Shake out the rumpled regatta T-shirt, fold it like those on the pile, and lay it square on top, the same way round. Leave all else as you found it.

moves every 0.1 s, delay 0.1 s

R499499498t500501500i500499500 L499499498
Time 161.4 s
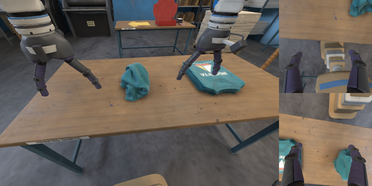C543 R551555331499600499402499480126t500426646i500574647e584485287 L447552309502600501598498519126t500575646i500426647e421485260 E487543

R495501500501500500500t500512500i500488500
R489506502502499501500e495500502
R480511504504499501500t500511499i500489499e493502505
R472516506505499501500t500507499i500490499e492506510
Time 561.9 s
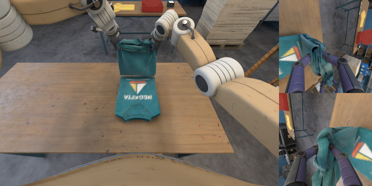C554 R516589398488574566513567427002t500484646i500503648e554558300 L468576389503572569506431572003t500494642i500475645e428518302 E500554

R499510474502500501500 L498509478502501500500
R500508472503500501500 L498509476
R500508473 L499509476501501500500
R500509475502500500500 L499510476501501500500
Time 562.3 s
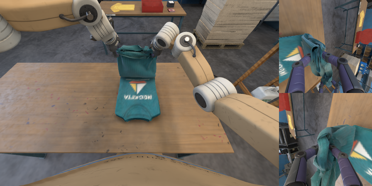C554 R516593388487572569513570430002t500484646i500503648e558573294 L468580380503570571507429570003t500494642i500475645e421519302 E500554

R500509477503500501500 L499510477501501499500
R500509477503500501500 L500511478502501499500
R500509477503500501500 L500512477502500500500
R500509478503500500500 L499512477502500500500
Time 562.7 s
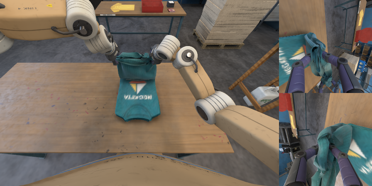C554 R515597379487568572512573433002t500484646i500503648e562583288 L467585371505568573507427568003t500494642i500475645e416521302 E500554

R499509479503500500500 L499511478502501500500
R498510479503500501500 L498512479502501500500
R499510480503500501500 L498513480502500500500
R500511480503500501500e516510489 L500514479502500500500
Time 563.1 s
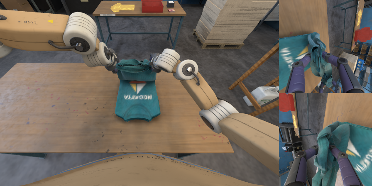C554 R515602371486565575512576436002t500484646i500503647e569588284 L467591363505566575508425565003t500494643i500475645e414524303 E500554

R500511481504500501500e518507491 L501514478502501500500
R500511480504500501500e521503494 L501515478502501500500
R500511481503500501500 L499515480502500500500e505508502
R499512481503500501500 L499514481503500500500e509503502
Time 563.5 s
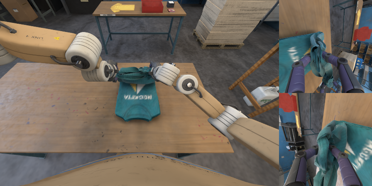C554 R514607364485561578511579440002t500484646i500503647e577590281 L467598355506563577508423563003t500494643i500475645e415528303 E500554

R499514481504500501500 L499515482e513499502
R500514482504500501500 L500515482502500500500e516499502
R500515482503499501500 L501517481503500500500e521503502
R500515482503499500500 L501517481e523504502
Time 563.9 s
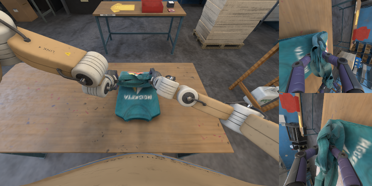C554 R514613357485556581510583445002t500484646i500503647e587585283 L466605348507560580508420560003t500494643i500475645e422528304 E500554

R500513484503500500500 L500514484502500500500e520504501
R500510487 L499510488e515504501
R500506492 L499505493501500500500e508502500
hold
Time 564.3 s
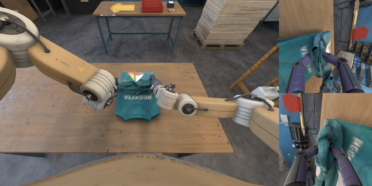C554 R514618352485554583509584447002t500484646i500503647e589579287 L466610344507558581508419558003t500494642i500475645e429530305 E500554

L500498498
hold
hold
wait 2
R499499499 L500498498
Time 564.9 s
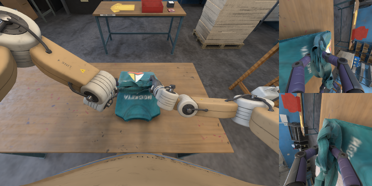C554 R514618352485554583510584447002t500484646i500503647e589580287 L466610344507558581508419558003t500494642i500475645e429529305 E500554

hold
hold
R499498498
hold
hold
hold
L500498498
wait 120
R500500498
R500502496 L499502495500501500500
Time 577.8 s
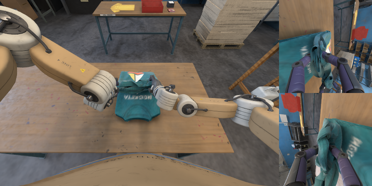C554 R514618352484554583510584447002t500484646i500503647e589580287 L466609344507558581508419558003t500494642i500475645e429529305 E500554

R500505493 L499507493500502500500
R500509489 L500512490500503500500
R499513487 L500514489500503500500
R499515486 L501515488499503500500
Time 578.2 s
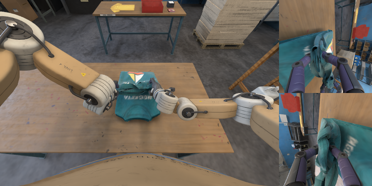C554 R514622349484554583510584447002t500484646i500503647e588577289 L467614341510558581510419558003t500494642i500475645e429533305 E500554

R500516486499500500500 L500515489499503500500
R501516487 L500516489499503500500
R501516488 L500516489500503500500e493514500
R501515488 L501516488500503500500e491517499
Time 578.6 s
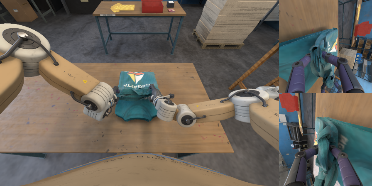C554 R514629344484555582510584446002t500484646i500503647e586576291 L467622338513559579513420558003t500494642i500475645e427539305 E500554

R500514488499500500500 L501517487e495518499
R499514488498500500500 L501517487e501517499
R500514488 L502516487
R500515489499500499500 L501517488
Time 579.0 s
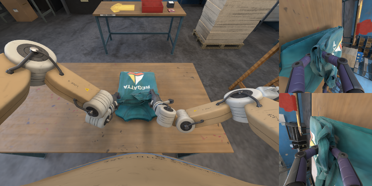C554 R515636340484556581510583445002t500484646i500503647e584577291 L467630334514559579514420558003t500494642i500475645e426547304 E500554

R500514491499500499500 L500516490
R501513493498500500500 L500513492
R501509494 L501509495
L501505496
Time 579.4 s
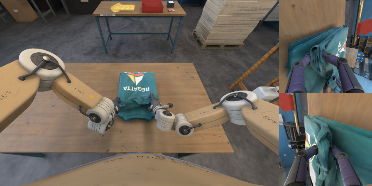C554 R515642337484558580510582443002t500484646i500503647e583580289 L467636331514559579514419558003t500494642i500475645e429551304 E500554

R500500497
hold
hold
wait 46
R500495499t500522489i500469479 L500497498t500489492i500528489
